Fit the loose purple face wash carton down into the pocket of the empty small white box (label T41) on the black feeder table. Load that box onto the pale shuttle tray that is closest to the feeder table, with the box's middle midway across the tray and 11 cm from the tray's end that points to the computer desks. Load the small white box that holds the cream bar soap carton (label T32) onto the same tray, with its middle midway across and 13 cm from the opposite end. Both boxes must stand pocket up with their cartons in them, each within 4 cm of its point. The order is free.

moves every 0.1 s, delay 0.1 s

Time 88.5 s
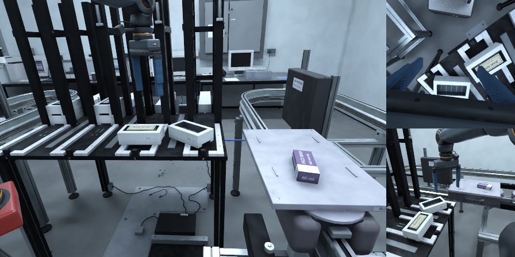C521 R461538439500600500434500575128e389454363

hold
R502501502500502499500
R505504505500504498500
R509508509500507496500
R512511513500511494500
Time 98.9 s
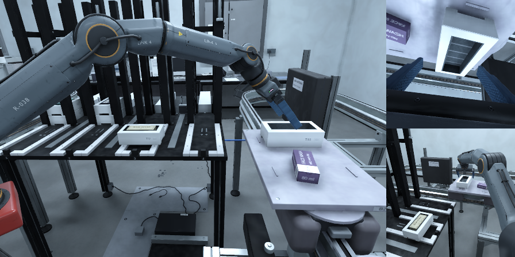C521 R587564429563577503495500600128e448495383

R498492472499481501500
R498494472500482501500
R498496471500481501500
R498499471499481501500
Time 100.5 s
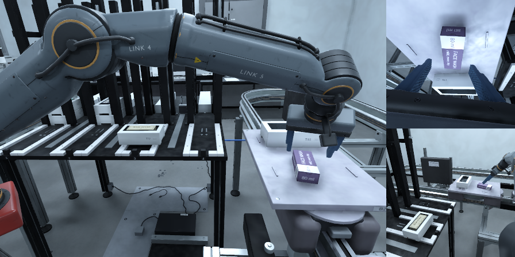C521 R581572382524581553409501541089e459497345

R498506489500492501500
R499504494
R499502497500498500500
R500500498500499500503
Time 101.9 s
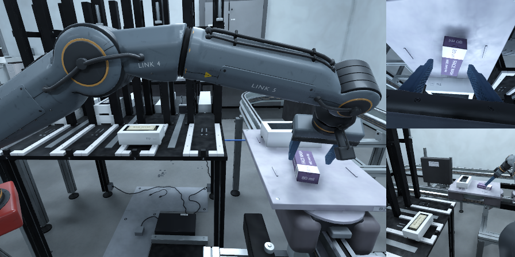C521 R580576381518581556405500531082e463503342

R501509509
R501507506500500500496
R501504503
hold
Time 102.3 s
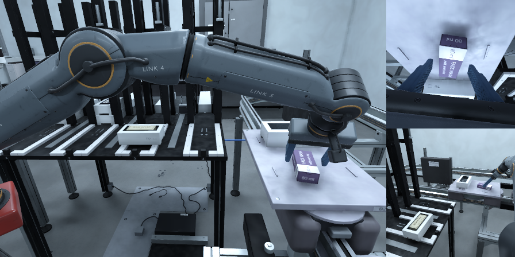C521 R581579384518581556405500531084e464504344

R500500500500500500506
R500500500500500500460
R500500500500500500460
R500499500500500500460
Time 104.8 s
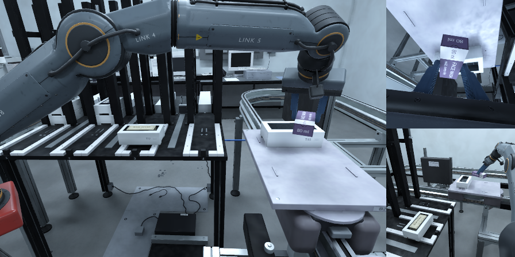C521 R585551401530581550415500552050e459497352

R504484520500518500500
R504488520500518500500
R503490520500518500500
R504494520499518500500
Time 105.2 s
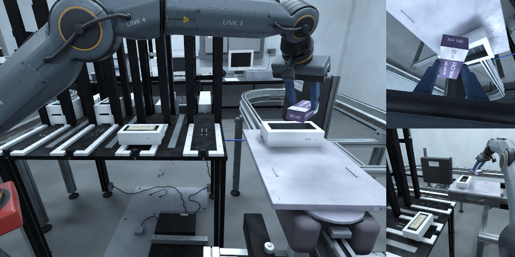C521 R586545409542581541432499573050e453491359

R504497520499519500500
R504501520500519499500
R502504520500518499500
R502507520500518500500
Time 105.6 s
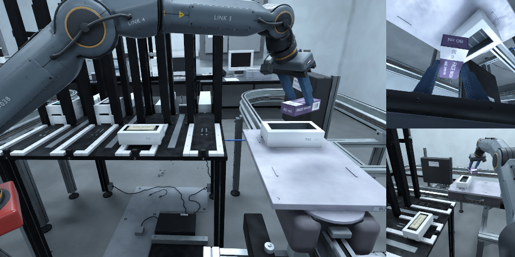C521 R588544418552581527454500589050e450490367

R503511520500518500500
R503515520500518499500
R503517520500518499500
R502520519500518500500
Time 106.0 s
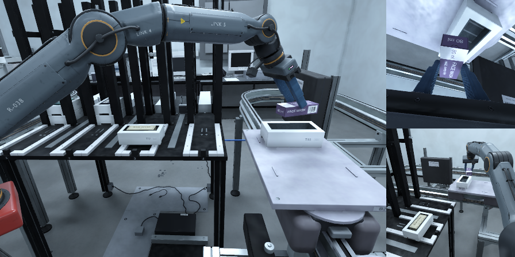C521 R589549426557581512479500598050e451494376

R502521518500517500500
R501520515500515500500
R501517511500511500500
R501511507501507499500
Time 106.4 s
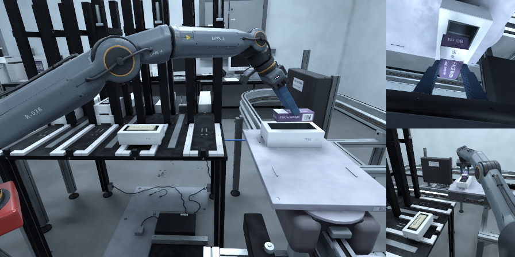C521 R590558433558581498502500600050e454506385

R501506505500504499500
R500502502500502500500
hold
hold
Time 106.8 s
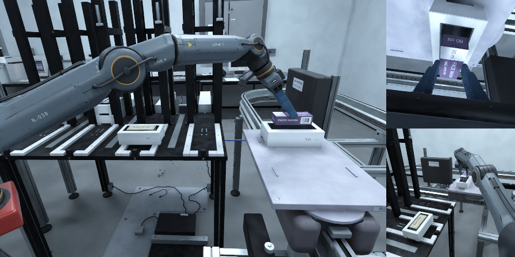C521 R590561435558581495508500600050e456511389

hold
R500505500
R500509500
R500512500
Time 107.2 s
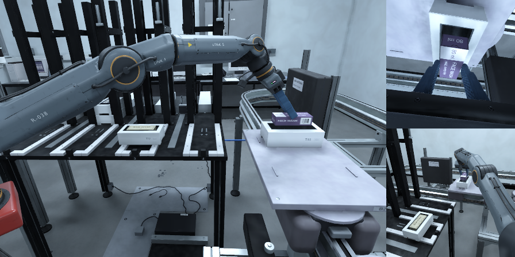C521 R590562435558581496508500600050e456511388

R499511500
R499512500
R500512501
R500512501
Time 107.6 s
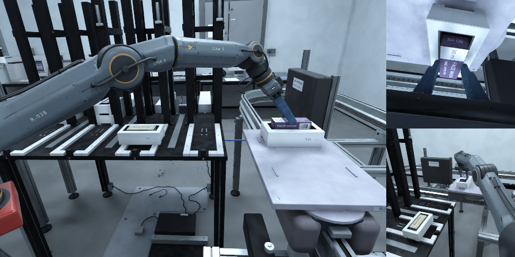C521 R590567435558581496508500600050e455510388

R500510501500500500516
R500504500
R500501500
hold
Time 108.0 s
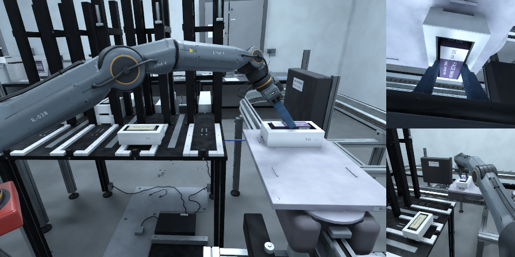C521 R590571435558581496508500600050e456511389

hold
hold
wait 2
R494492499
R486484500500500500504
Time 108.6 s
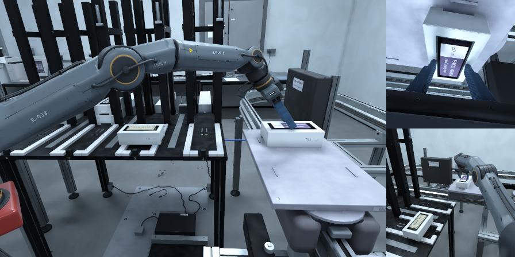C521 R590570435558581496508500600066e456511389

R474478504
R464482509500500501513
R454488513500500503500
R448498516500500504511
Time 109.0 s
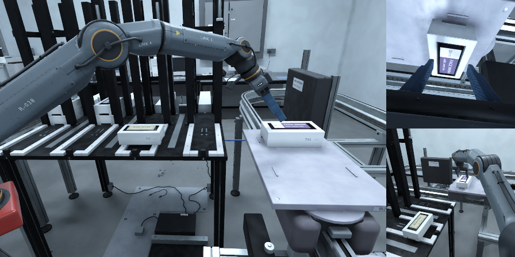C521 R578562437558581496508500600079e448497387

R446504517500500504500
R445504516500500504509
R446504515500500504500
R447503515500500504510
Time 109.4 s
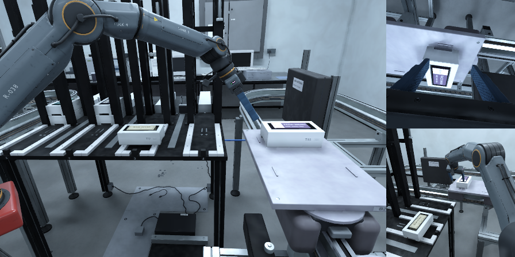C521 R555564445554584496507500600099e434483388

R446504515500500504500
R446505515500500505509
R446507516500500505500
R447508516500500504510
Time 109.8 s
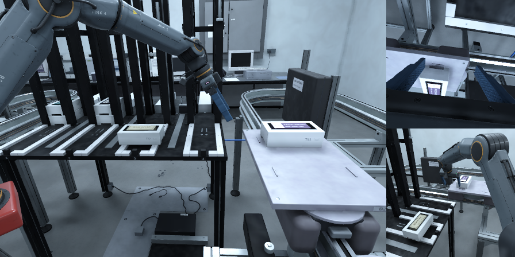C521 R532565452550587497507500600117e422474387

R446508516499500504500
R446506515500500504500
R448506515500500504500
R447507514500500504500
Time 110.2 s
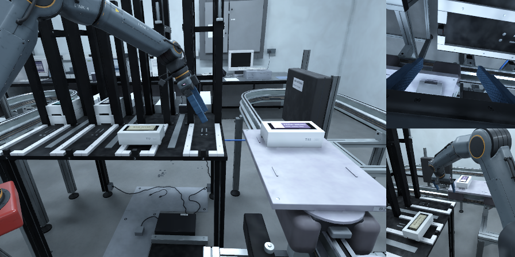C521 R510569459546589497507500600127e412469388

R447507515500500505500
R446506516500500505500
R447507517500499504500
R446509517500499504500
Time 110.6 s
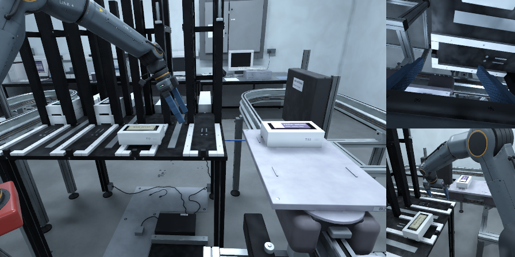C521 R487571466541591497507500600127e404466388

R447509516500500504500
R448510515500500504500
R448510515500500504500
R447509515500500504500
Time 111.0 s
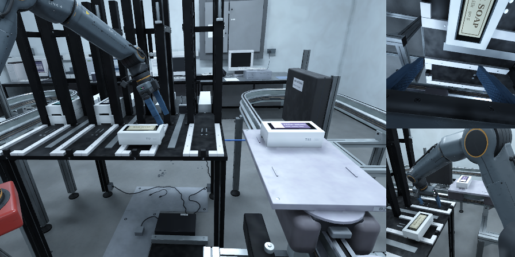C521 R465575473537593497507501600127e396464390

R447509516500500504500
R449510516500500504500
R457510514500500504500
R464508511
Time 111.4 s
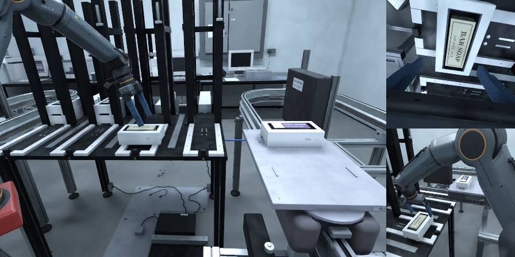C521 R443579480533594497507501600127e389464393

R475505507501500502500
R483503504
R493501502
R498500501500500501500
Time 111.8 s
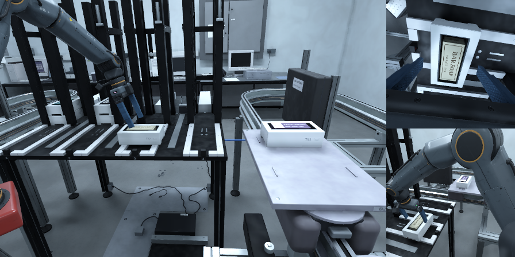C521 R433582483531595497507501600127e386465395

hold
hold
R502507500
R505515499
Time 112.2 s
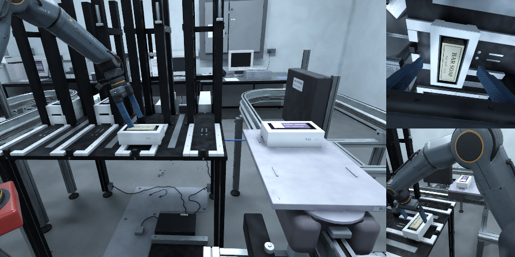C521 R433582483530595497507501600127e386465395

R507523499
R508525498
R507524499
R506519499501500499500
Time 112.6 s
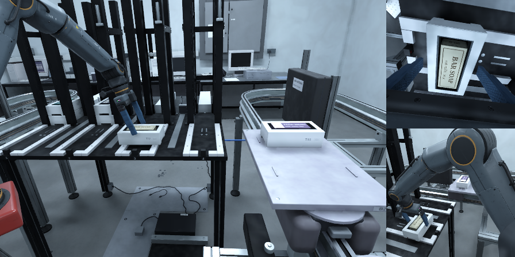C521 R436591483530595497507501600127e388467399

R504515500
R503509500
R502505500
hold
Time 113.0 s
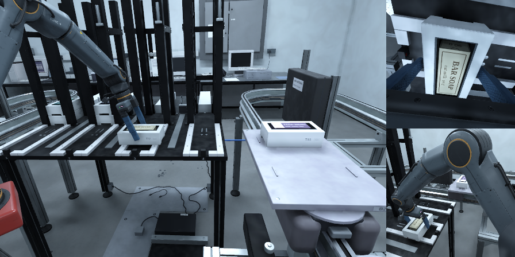C521 R438597483531595498507500600127e390469401

hold
R500499500500500500460
R500499500500500500460
R500500500500500500460
hold
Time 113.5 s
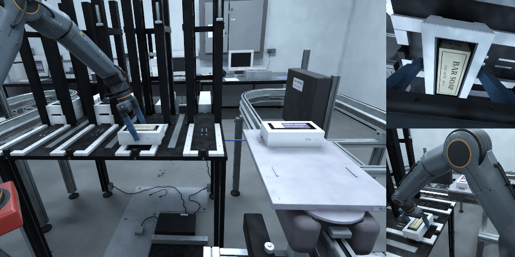C521 R438597483531595498507500600124e390469401

R500500500500500500460
R500500499500500500490
R500499500500500500490
R500493500500500500490
R501485500
R501475499
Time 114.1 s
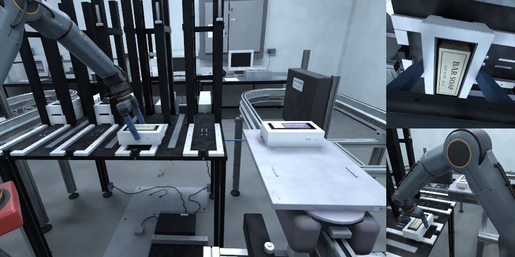C521 R438596483531595498507500600110e390469401

R503468498
R507463495
R513463492
R514469491
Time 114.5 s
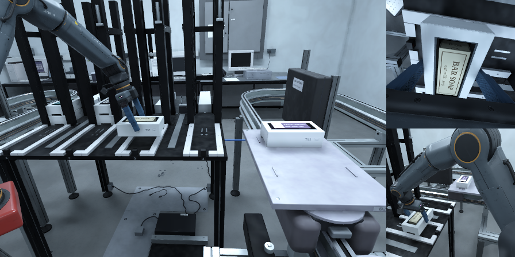C521 R439584482531595498507500600110e388465395

R512476492
R509483495
R506489497
R503495499
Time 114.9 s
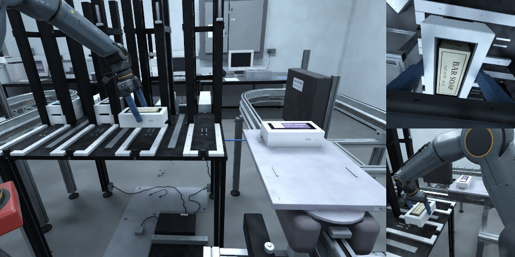C521 R444573478530595498507500600110e389462390

hold
hold
hold
R507499494
R516498487
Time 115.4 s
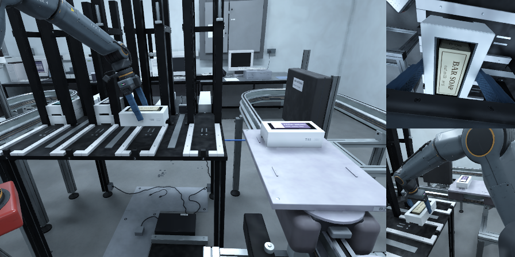C521 R445572478531595498507500600110e389462389

R526498478
R532498473
R537498467
R540498466
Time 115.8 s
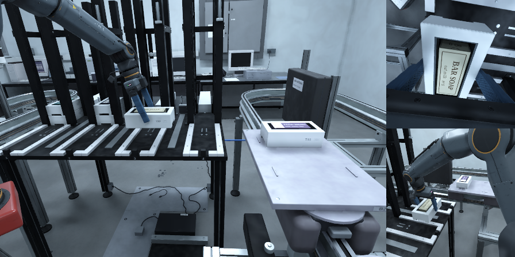C521 R455572469530595498507500600110e391460384

R541497465
R542497465
R542497465
R543498465
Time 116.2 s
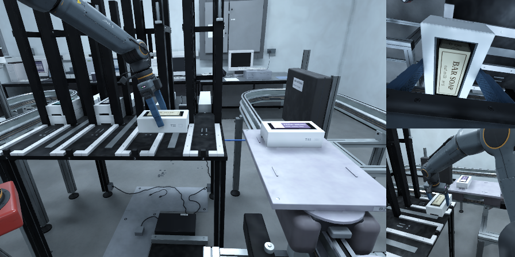C521 R472571454530595498507500600110e395459378

R543498467
R542498467
R543498466
R543498465
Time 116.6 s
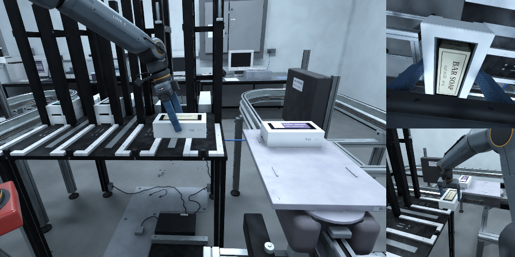C521 R490571440530595498507500600110e401459373

R543497464
R543497464
R543497464
R543496466
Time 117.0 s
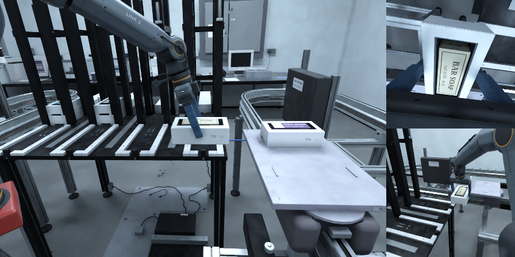C521 R508570424530595498507500600110e408460369

R542496467
R541497468
R544498470
R547498471
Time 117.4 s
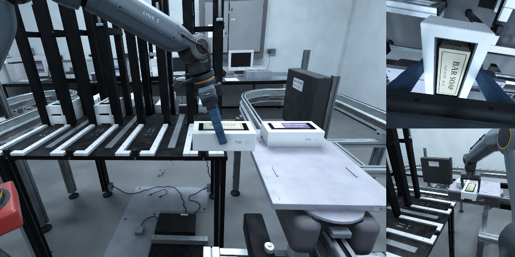C521 R526569409530595498507500600110e417463366

R548498472
R547497473
R548499474
R549500475500501499500
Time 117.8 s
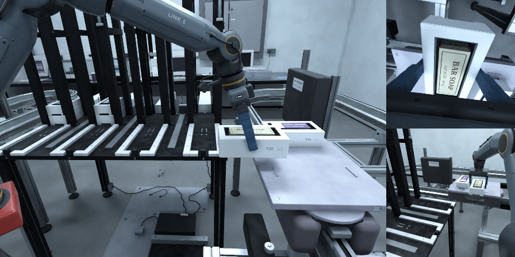C521 R546569397530595498507500600110e429470364

R549500476
R549498477
R551499480
R551500483
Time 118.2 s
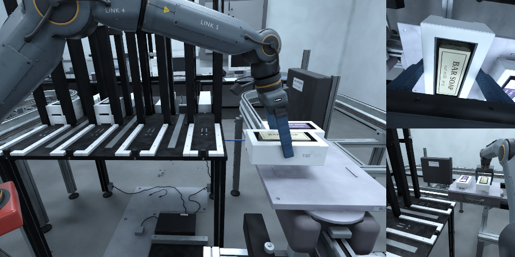C521 R567569386530595498507500600110e445482362

R543510488
R533518491
R519521495
R508519497
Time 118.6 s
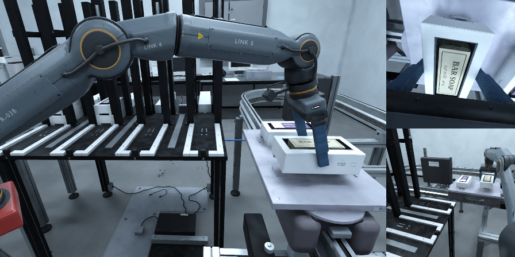C521 R585573380530595498507500600110e460501361

R501514500
R499511501500500500518
R499505501
hold
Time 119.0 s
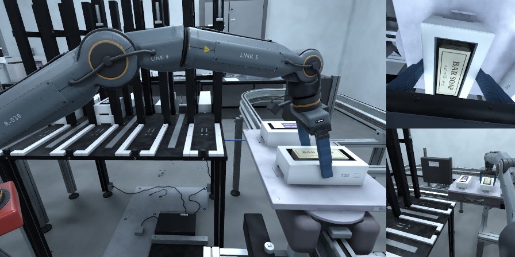C521 R587580379531595498508500600110e461503361

hold
hold
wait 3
R497493500
R493483500
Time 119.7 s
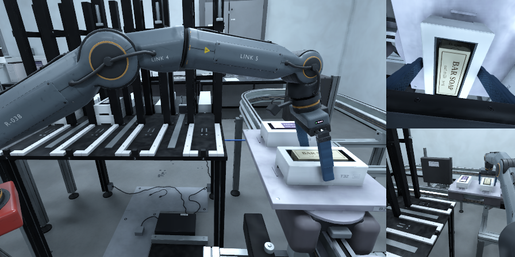C521 R587580379530595498508500600128e462504361

R489470501
R485463500
R479460498
R475461496
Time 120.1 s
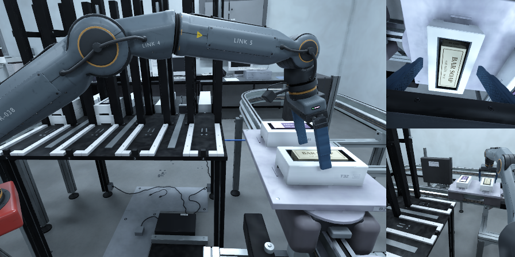C521 R582570379531595498507500600128e457496361

R475467495
R478475495
R485484497
R490490498
